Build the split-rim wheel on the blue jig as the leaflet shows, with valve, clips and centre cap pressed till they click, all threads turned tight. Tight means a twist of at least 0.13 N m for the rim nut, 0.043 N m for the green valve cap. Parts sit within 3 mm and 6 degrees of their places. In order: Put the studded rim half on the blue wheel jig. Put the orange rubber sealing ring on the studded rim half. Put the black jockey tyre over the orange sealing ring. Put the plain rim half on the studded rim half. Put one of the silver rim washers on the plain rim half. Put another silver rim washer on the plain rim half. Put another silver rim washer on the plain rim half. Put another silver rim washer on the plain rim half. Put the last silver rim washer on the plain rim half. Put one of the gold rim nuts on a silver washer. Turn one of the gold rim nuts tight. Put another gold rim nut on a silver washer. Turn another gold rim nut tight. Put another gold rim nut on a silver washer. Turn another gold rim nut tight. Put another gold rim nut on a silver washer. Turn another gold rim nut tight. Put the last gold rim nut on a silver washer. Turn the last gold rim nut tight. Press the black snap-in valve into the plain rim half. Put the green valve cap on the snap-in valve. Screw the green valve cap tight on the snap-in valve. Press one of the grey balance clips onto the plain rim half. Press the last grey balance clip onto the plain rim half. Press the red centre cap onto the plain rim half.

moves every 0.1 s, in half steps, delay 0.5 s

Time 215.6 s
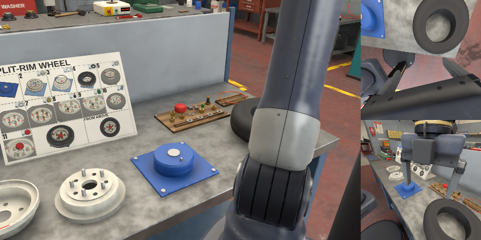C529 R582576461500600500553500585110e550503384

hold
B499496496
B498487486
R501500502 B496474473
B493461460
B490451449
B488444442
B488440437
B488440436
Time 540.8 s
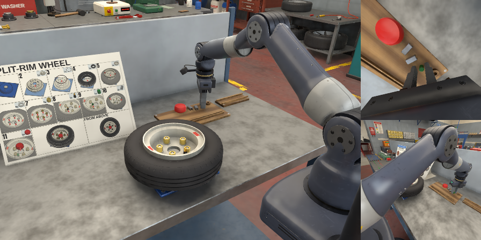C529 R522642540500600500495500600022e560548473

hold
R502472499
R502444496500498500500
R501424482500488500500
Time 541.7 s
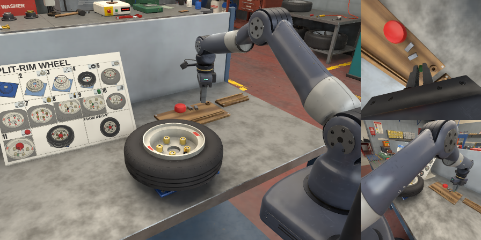C529 R522634539500600500493500600011e560545471

R484468399499436498500
R483476398500434500500
R486480395498432501500
R487482397498434501500
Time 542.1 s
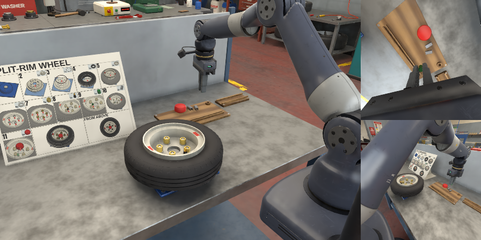C529 R519618526499600501463499593011e562531461

R488488398500434500500
R488492398500432500500
R486490398499432498500
R482488396497432500500
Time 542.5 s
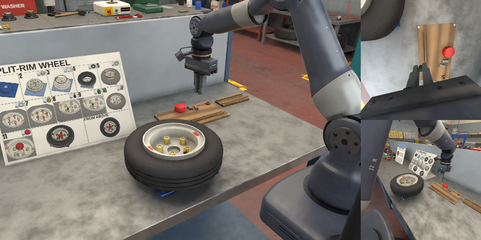C529 R515611504500600501423499564011e564518446

R480492394498432501500
R482498396498434501500
R485498401500436500500
R490498407500438500500
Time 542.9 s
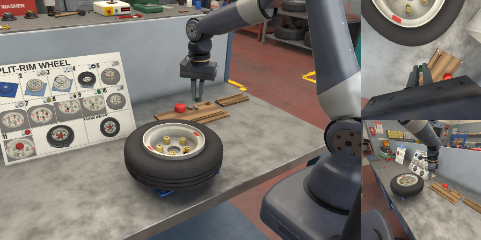C529 R512609482500600501402500518011e566510433

R490500410498440501500
R488502414497442500500
R489506418497444500500
R491510424498450501500
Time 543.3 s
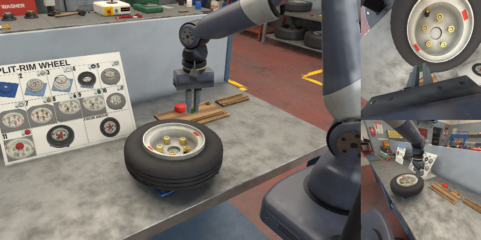C529 R507608457500600501407500462011e569505419

R494514442498462501500
R498514461500474500500
R498510481500488500500
hold
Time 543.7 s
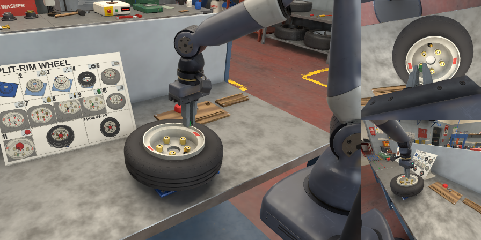C529 R505608440500600500429500429011e570503414

R503498500498500501500
R503498500
hold
hold
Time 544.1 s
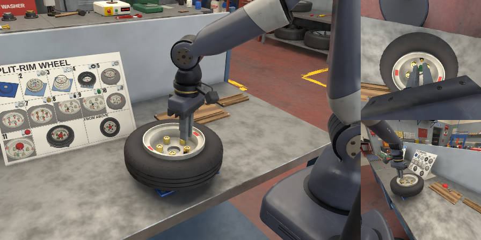C529 R503611429500600500450500413011e569503410

hold
R504498502
R502500503
R502500503
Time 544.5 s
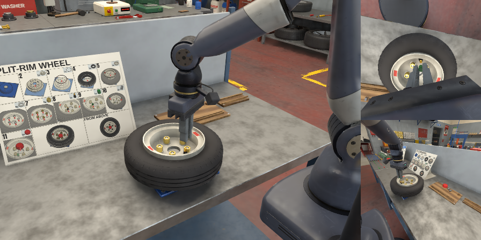C529 R503612428500600499450499413011e569503410

hold
R503498500
hold
hold
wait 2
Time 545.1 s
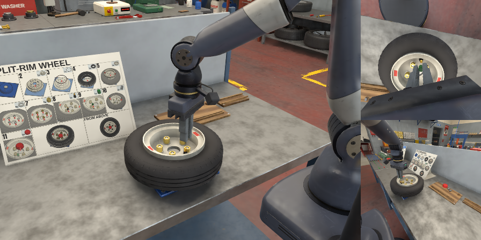C529 R503612429500600499450499413011e569503410

hold
R502512499
R503524498
R503524498
R504518499
R504512499
R503504500
hold
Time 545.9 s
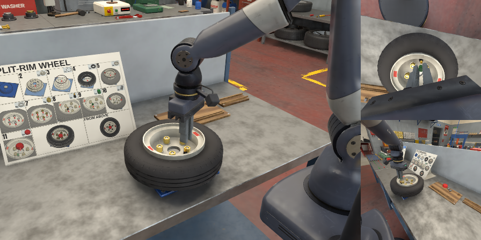C529 R503614428500600499450499413011e568504410

hold
hold
hold
hold
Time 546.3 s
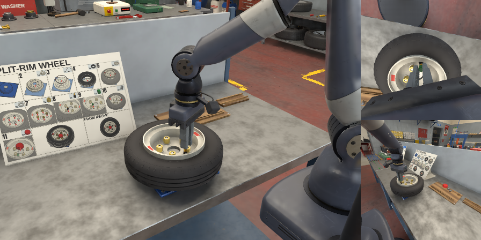C529 R504617428500600499450499413011e566504411

R500500500
R498502501
R498506501
R498510501
R500512500
R502518499
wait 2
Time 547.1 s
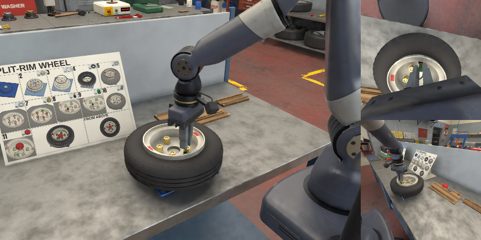C529 R503618428500600499450499413011e566505411

R502502499500500500500
hold
hold
R502502499500546500500
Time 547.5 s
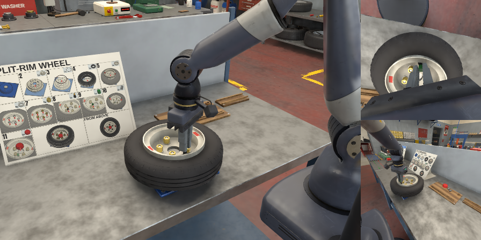C529 R503620428500600500450499413012e564505411

R502502499500592500500
R500502497498610501500
R500502497498610501500
R499502498498612501500
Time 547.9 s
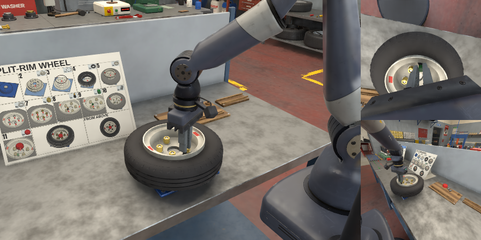C529 R503620428500600500450500413011e564505411

R499502498498612501500
R499502498498612501500
R499502498498614501500
R500502500498614501500
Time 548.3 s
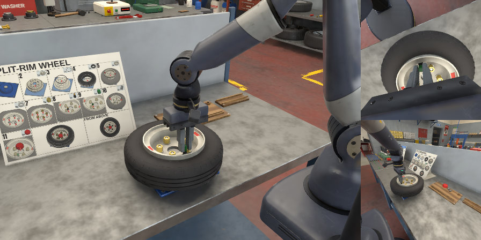C529 R503620428500600501405500470012e564505411

R500502500498612501500
R500502500500610500500
R500502500500614500500
R501502502498612501500
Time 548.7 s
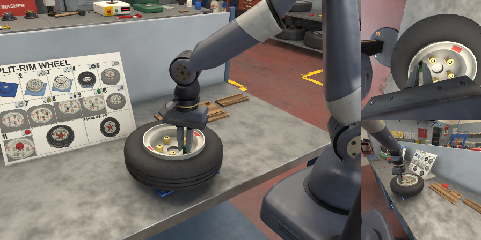C529 R502620428500600501409500541012e563506411

R501502502498610501500
R501504502500612500500
R501504502500612500500
R502504499498612501500
